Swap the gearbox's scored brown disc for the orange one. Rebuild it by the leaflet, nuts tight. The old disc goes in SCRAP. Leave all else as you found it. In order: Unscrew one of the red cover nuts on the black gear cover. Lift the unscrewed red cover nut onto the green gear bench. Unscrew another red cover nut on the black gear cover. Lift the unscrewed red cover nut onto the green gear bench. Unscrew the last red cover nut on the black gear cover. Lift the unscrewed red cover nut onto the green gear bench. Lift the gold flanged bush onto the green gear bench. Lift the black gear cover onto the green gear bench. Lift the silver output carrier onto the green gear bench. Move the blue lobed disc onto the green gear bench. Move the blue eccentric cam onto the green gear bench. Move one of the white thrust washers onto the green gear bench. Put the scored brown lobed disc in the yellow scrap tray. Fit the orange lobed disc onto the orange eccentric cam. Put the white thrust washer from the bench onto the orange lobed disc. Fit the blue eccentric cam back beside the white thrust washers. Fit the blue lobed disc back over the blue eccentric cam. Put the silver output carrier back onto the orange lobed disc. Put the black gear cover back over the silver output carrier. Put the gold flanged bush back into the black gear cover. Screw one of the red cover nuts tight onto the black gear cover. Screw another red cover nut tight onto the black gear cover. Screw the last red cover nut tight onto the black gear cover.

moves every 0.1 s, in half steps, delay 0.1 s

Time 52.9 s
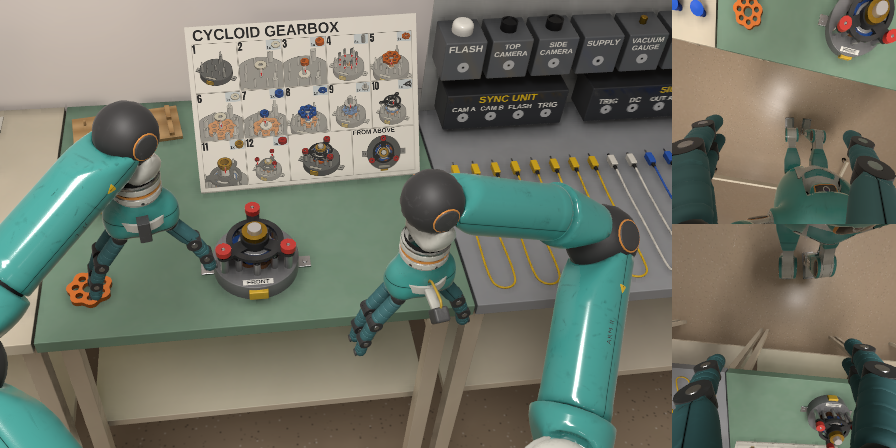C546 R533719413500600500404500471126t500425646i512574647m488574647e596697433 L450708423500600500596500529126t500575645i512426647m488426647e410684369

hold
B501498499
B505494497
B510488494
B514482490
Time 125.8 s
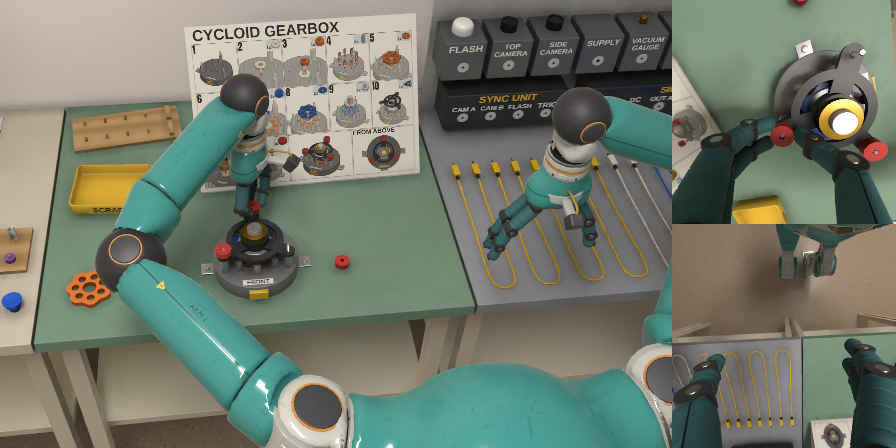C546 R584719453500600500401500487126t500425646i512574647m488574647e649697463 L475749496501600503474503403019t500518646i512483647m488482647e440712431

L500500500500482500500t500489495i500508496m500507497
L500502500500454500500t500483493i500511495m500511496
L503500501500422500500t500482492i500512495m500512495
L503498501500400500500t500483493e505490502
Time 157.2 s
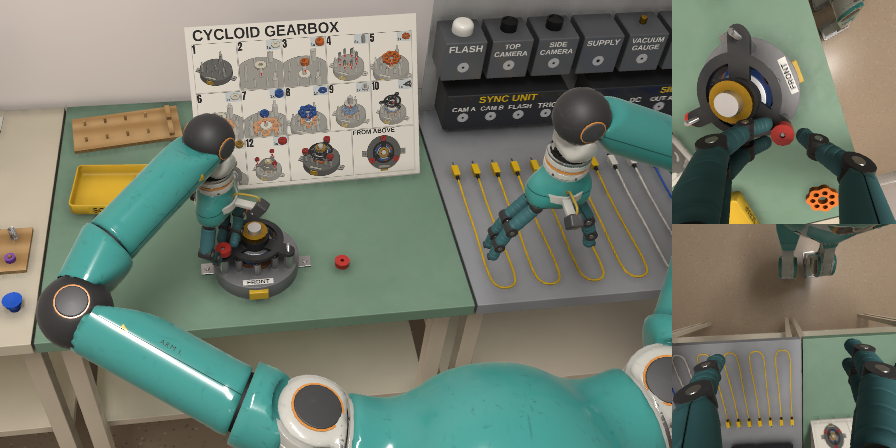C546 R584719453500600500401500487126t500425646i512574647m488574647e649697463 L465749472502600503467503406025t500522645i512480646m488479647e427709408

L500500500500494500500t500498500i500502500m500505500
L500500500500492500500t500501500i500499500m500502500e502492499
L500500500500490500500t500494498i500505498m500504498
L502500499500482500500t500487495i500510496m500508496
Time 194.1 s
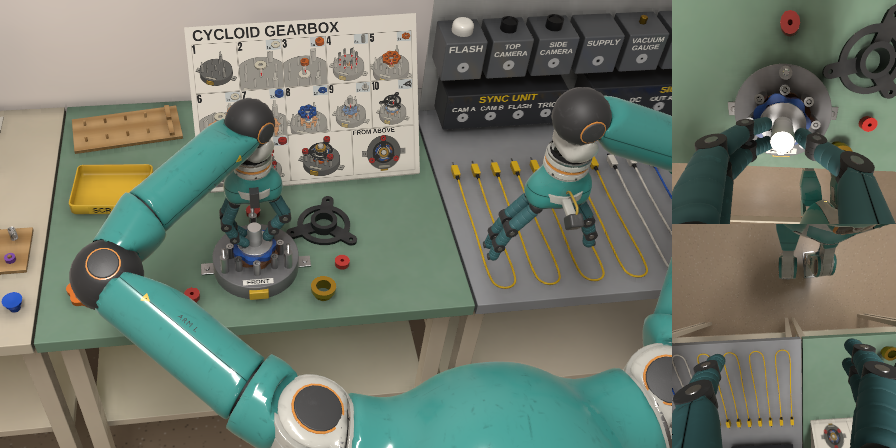C546 R584719453500600500401500487126t500425646i512574647m488574647e649697463 L478750481501600499599500513025t500521645i512478647m488481646e434708422

Lm500498500
Li500501500
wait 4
L499500503
hold
hold
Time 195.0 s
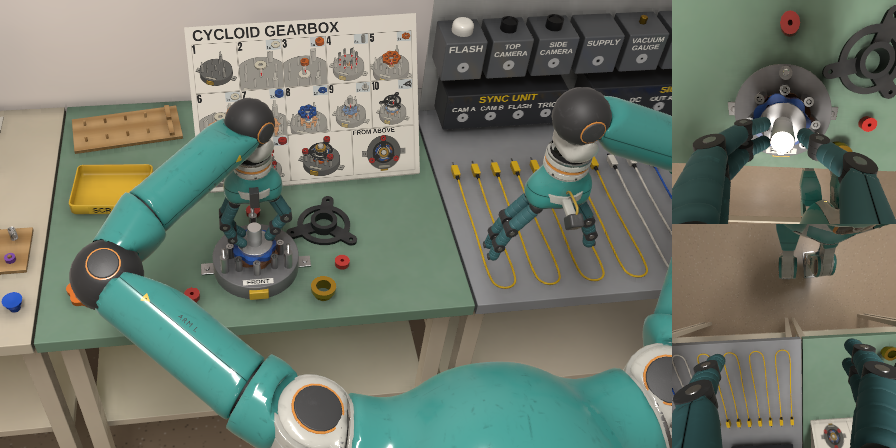C546 R584719453500600500401500487126t500425646i512574647m488574647e649697463 L478750481501600499599499513029t500523645i512477647m488478647e434708422

hold
Lt500495500i500505500m500505500
Lt500494500
Lt500494499i500505499m500505499
Lt500497500i500504500m500503500
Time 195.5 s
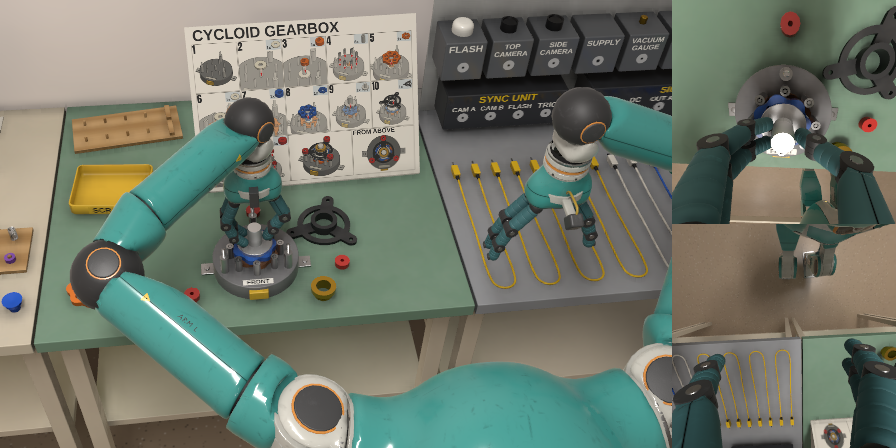C546 R584719453500600500401500487126t500425646i512574647m488574647e649697463 L478750481501600499599500513021t500519645i512481647m488481647e435708422

Lt500500501i500505500m500505500
Lt500501500
Lt500501500i500499500m500505500
Lt500493498i500504499m500504499
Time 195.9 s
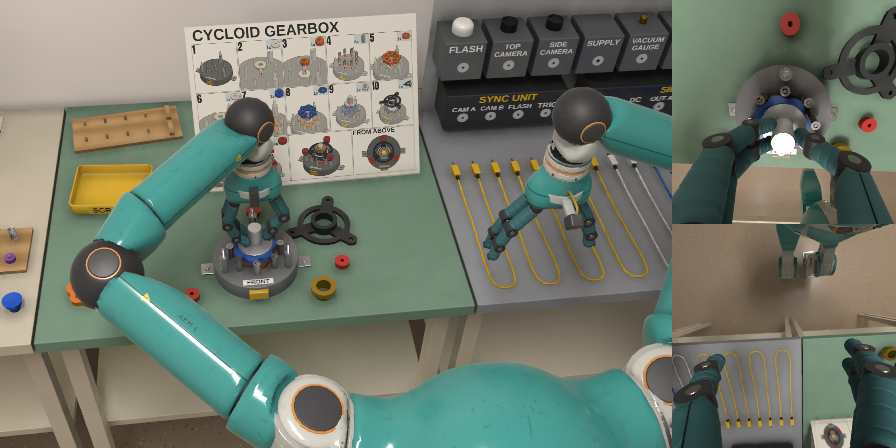C546 R584719453500600500401500487126t500425646i512574647m488574647e649697463 L478750481501600499599500513017t500519646i512485647m488485647e435708422

Lt500485494i500510496m500509496
Lt500480492i500515494m500512494
Lt500490496i500509497m500506497
L501498502t500488495i500511496m500507497
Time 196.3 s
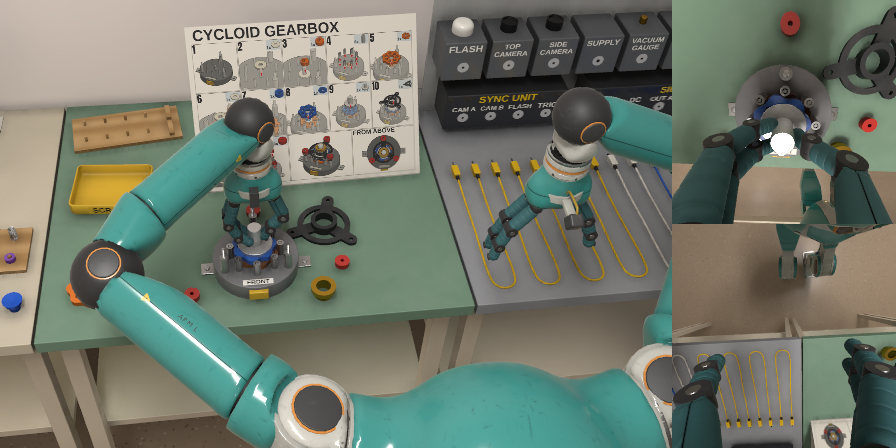C546 R584719453500600500401500487126t500425646i512574647m488574647e649697463 L478750481501600499599500513010t500514644i512486646m488489645e435708422

L501494502
L500488500i500512495
L500480500i500513495
L500476500
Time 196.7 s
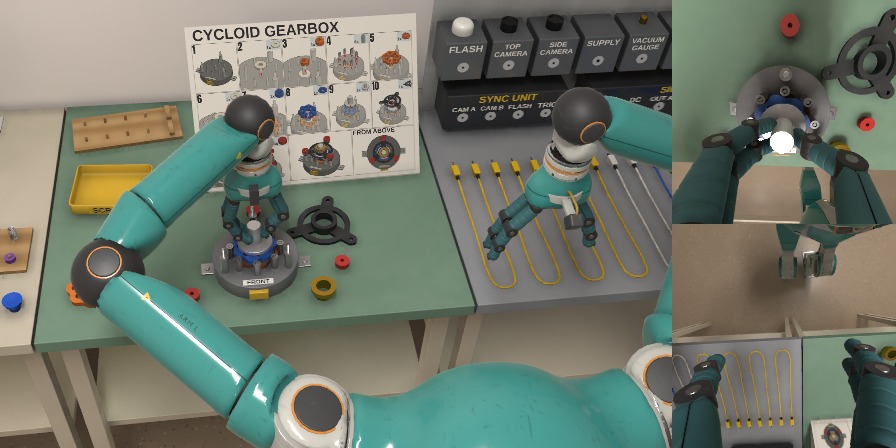C546 R584719453500600500401500487126t500425646i512574647m488574647e649697463 L478748481501600499599500513012t500515645i512484647m488488645e435708422

L500484500
Lt500485494i500516494m500509497
Lt500483492i500517493m500511496
Lt500481491i500519492m500512495
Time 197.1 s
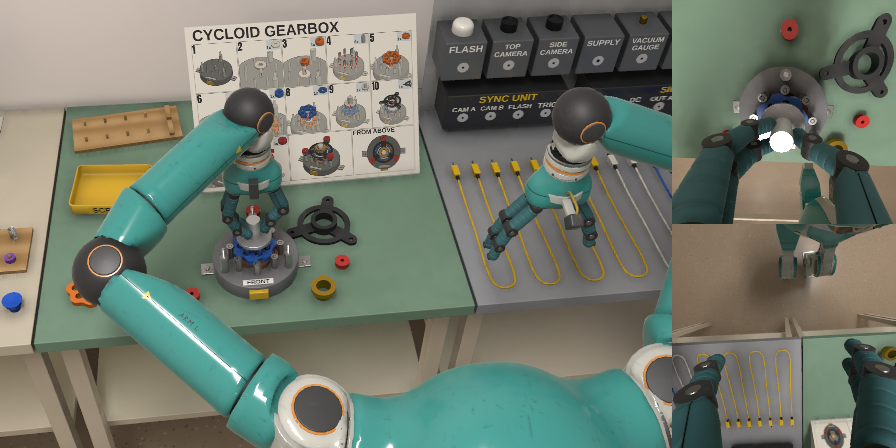C546 R584719453500600500401500487126t500425646i512574647m488574647e649697463 L478746481501600499599500513013t500515645i512484647m488488646e435707423

hold
hold
L500488500e503486497
L500474500e503486497
L500458500
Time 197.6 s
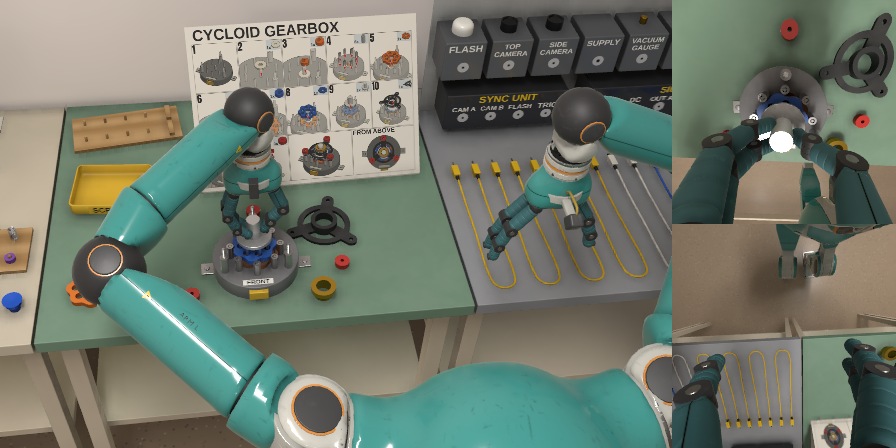C546 R584719453500600500401500487126t500425646i512574647m488574647e649697463 L478745481501600499599500513012t500515645i512484647m488488646e436706422

L496450500
L473450508
L448460516500502500500
L428478523500504500500e498488488
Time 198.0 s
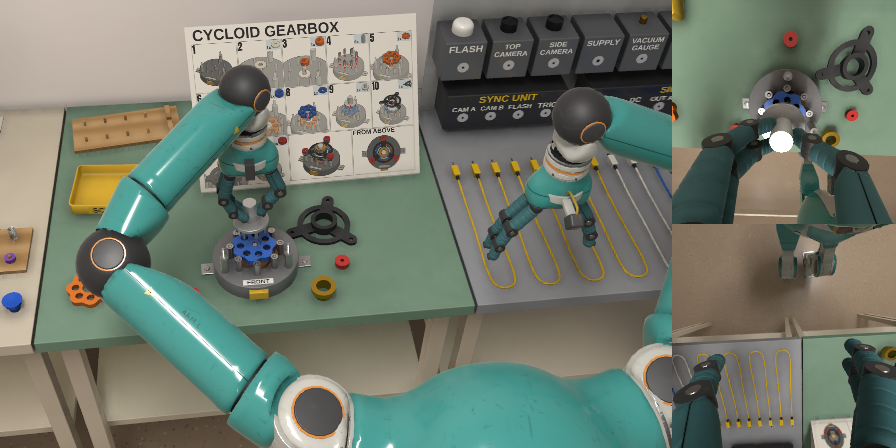C546 R584719453500600500401500487126t500425646i512574647m488574647e649697463 L475735482501600499599500513012t500515645i512484647m488488646e437703423

L416494526501506502500e497488486
L416508526501508502500e495500491
L420520526501508502500
L433538521500506500500
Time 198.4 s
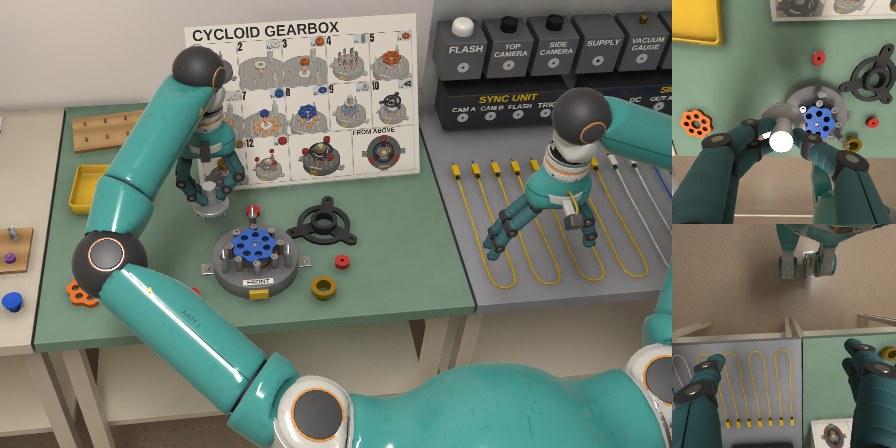C546 R584719453500600500401500487126t500425646i512574647m488574647e649697463 L458733487501600499600500508012t500515645i512484647m488488646e436702421

L450556515500504500500
L469568510501504502500
L487572505
L498568501
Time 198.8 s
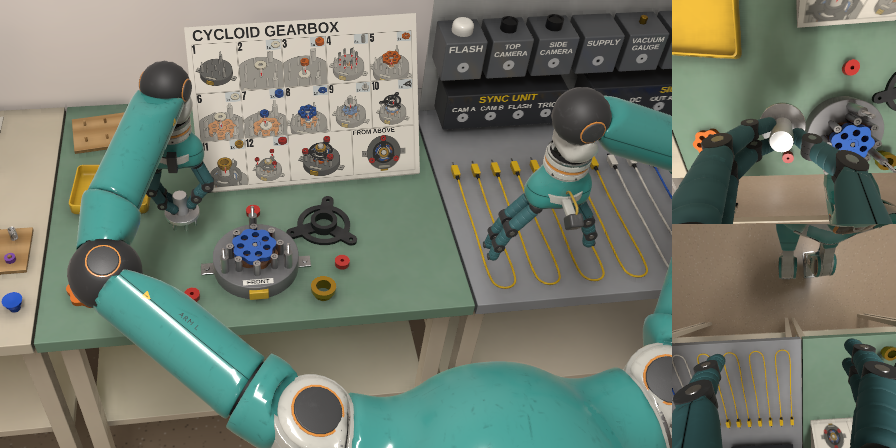C546 R584719453500600500401500487126t500425646i512574647m488574647e649697463 L446745491501600499600500504012t500515645i512484647m488488646e434707421

L500558500
L500540500
L500524500
L500510500
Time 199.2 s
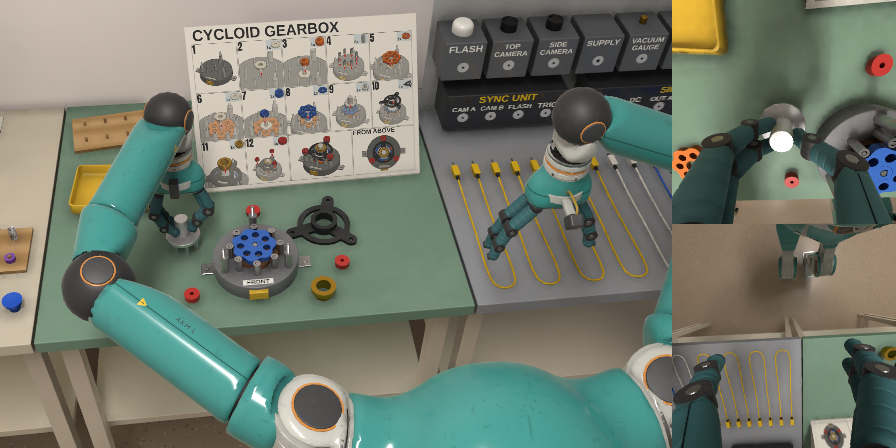C546 R584719453500600500401500487126t500425646i512574647m488574647e649697463 L446757491500600499600500504012t500515645i512484647m488488646e432711419

Li500520491
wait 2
Lt500490496i500510496m500506498
L500498500t500499500i500500501m500500501
L500496500t500502500i500499500m500498500
Lt500503500i500498500m500497500
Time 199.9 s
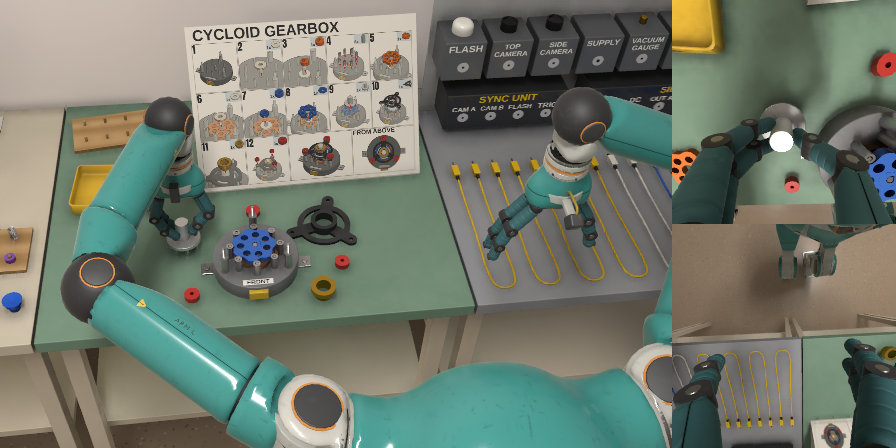C546 R584719453500600500401500487126t500425646i512574647m488574647e649697463 L446759491500600499600500504014t500516645i512483647m488487646e432711419

L500496500t500503499i500497499m500496499
L500492500t500508500i500493499m500490500
L500476500t500516500i500485499m500482500
L502458499t500514501i500487500m500484501
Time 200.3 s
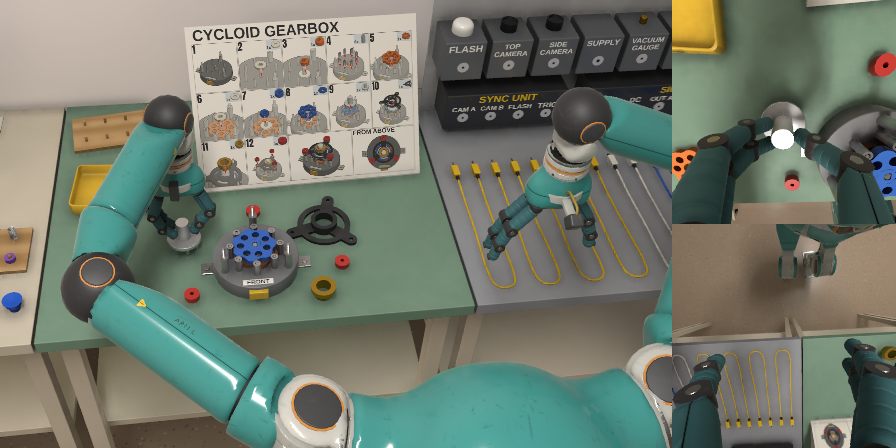C546 R584719453500600500401500487126t500425646i512574647m488574647e649697463 L446758491500600500600500504022t500520645i512479647m488483646e432711419

L506442498500502500500i500491500e510476505
L515436494500504500500
L537446486500508500500t500501500
L560468477501512502500
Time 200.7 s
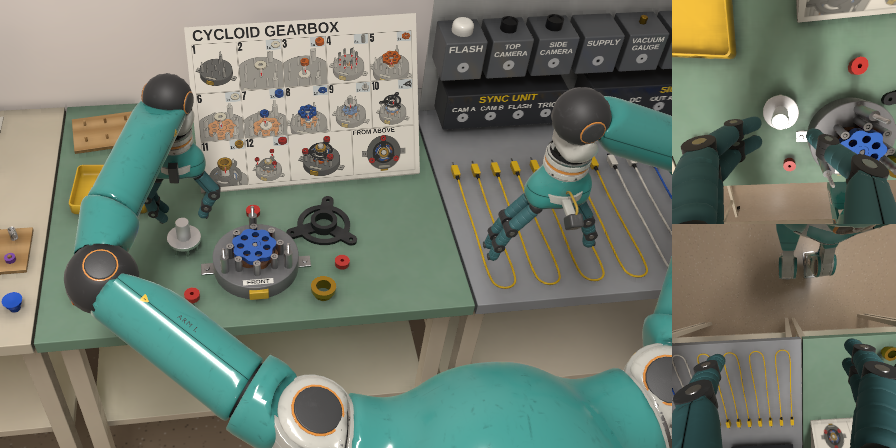C546 R584719453500600500401500487126t500425646i512574647m488574647e649697463 L448746491500600500600500503049t500534646i512467647m488468647e434707420

L573486472499516503500
L577496471499516503500
L577504471501516502500
L571510473500514500500
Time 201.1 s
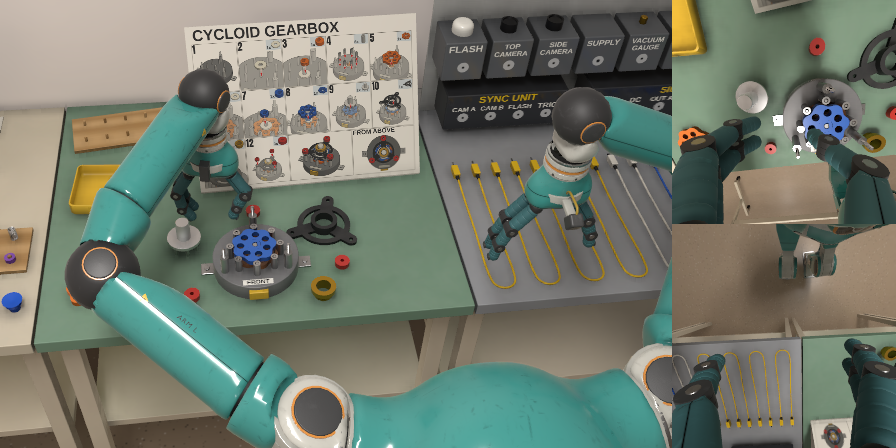C546 R584719453500600500401500487126t500425646i512574647m488574647e649697463 L462741485498600500600502492050t500534646i512467647m488467647e434705419

L549528481
L525546493500502500500
L507546497500502500500e493508494
L502532499e496502495
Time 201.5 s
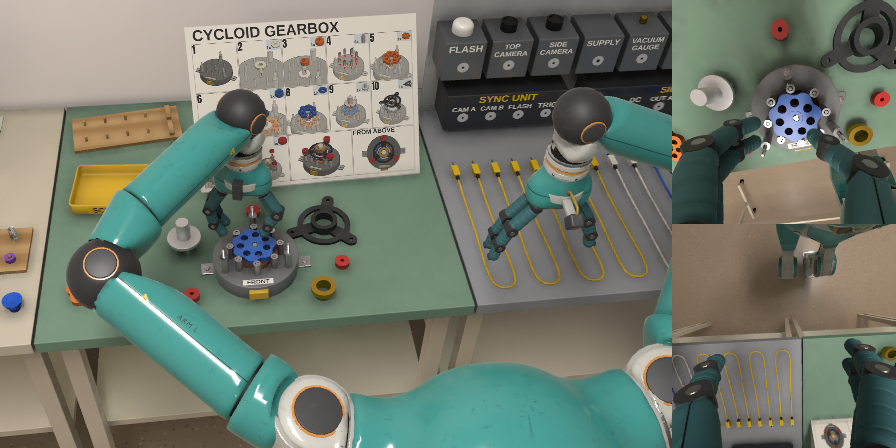C546 R584719453500600500401500487126t500425646i512574647m488574647e649697463 L473747481497600500599503485050t500534646i512467647m488467647e434706420

L500516500
L500506500
hold
hold
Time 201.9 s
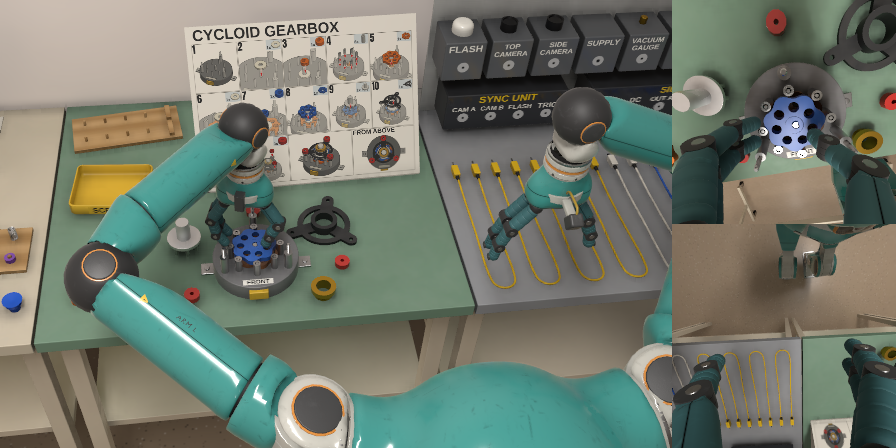C546 R584719453500600500401500487126t500425646i512574647m488574647e649697463 L474752481498600500599502485050t500534646i512467647m488467647e434707419

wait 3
Lt500508500i500492500m500492500
L500502500t500517500i500484500m500483500
L500504500t500520500i500481500m500480500
hold
L500504500
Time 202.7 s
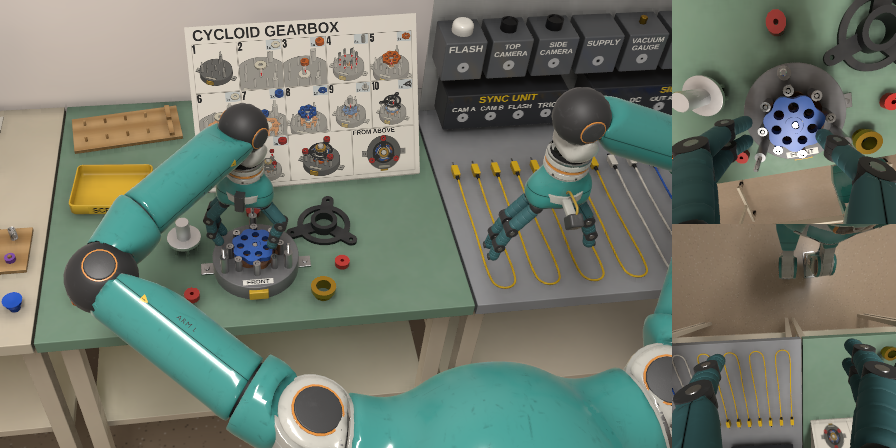C546 R584719453500600500401500487126t500425646i512574647m488574647e649697463 L474752481498600500599502485076t500548646i512454647m488454647e433707419

L500504500
L499510498498496501500
L499516498498492501500
L502516499i500499500
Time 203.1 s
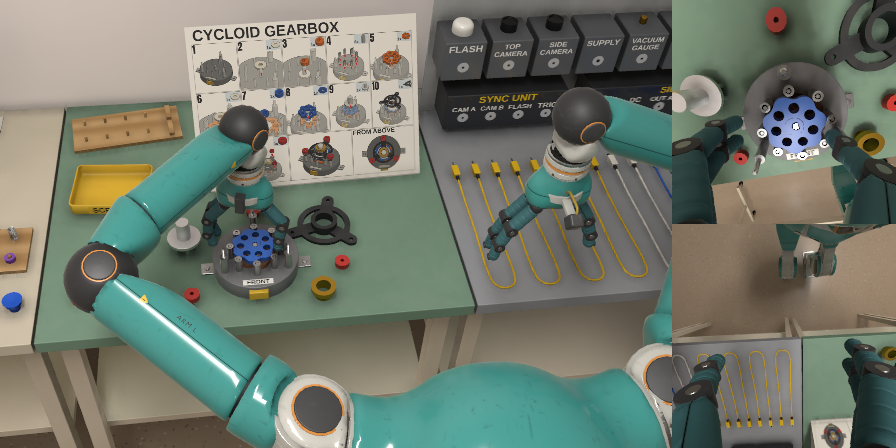C546 R584719453500600500401500487126t500425646i512574647m488574647e649697463 L474753480497600500599502486090t500555646i512447647m488447647e433707419

L500512500
L500506500
L500502500
hold
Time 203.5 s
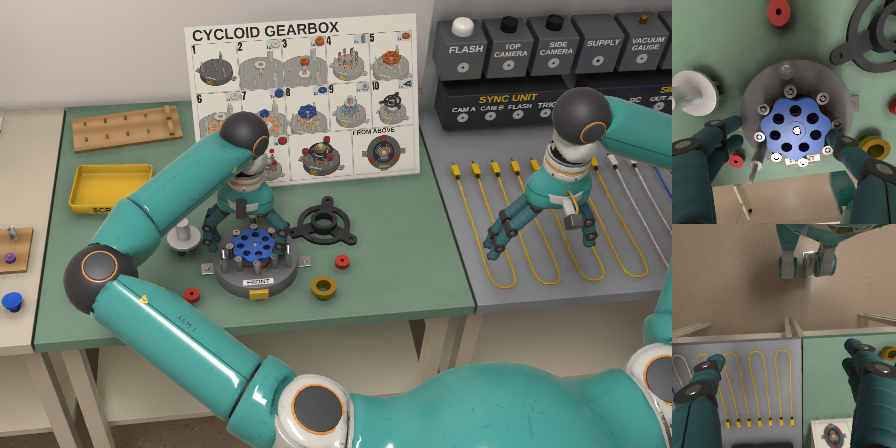C546 R584719453500600500401500487126t500425646i512574647m488574647e649697463 L474756480497600499599503488091t500555646i512447647m488447647e433708420

hold
Lt500496500i500516501
hold
Lt500496500i500516500
Li500515499
Li500511499
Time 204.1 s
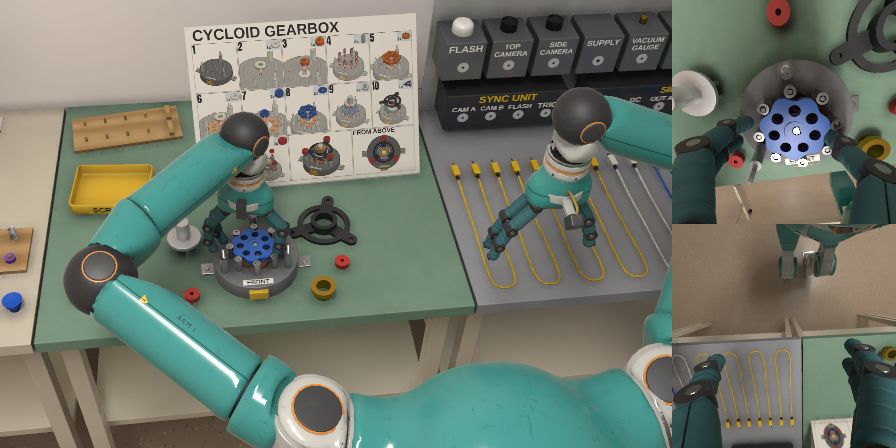C546 R584719453500600500401500487126t500425646i512574647m488574647e649697463 L474756480497600499599503488081t500552646i512461648m488447647e433708420

Lt500498500
Lt500497499i500509499
Lt500496500i500510499
Li500513498
